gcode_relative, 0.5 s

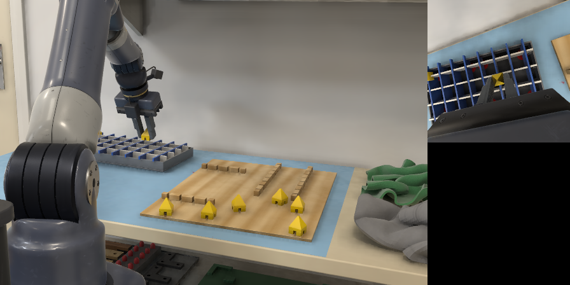R 665 151 874, 42 -2 -91, -4 -100 0, 23. Base. Camera -534 -448 1171, 92 31 -23, 33 -94 2

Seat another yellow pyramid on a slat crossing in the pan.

G91 G1 X44.7 Y67.7 Z-1.2 A0.3 B0.0 C-1.3 S14.5
